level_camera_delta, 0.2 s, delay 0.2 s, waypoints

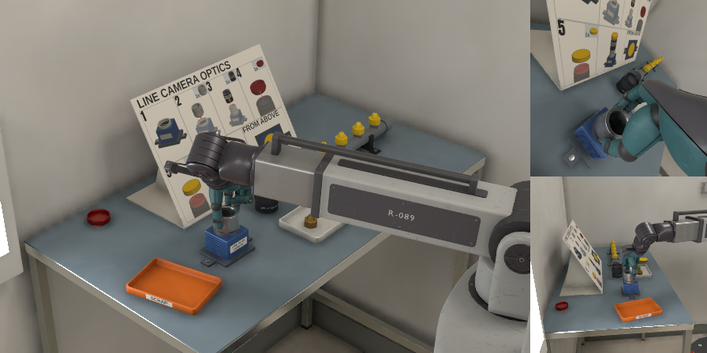R -70 988 1521, 0 100 1, 38 0 92, 43, tips 16 16 122, 24 74 123, 7 74 123, -8 29 65, -16 31 57. Camera 1079, 0 51 86, 100 -1 0

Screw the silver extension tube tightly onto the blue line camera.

R499500500500535500486t502519496i499487498m500489497r500500498l501500501
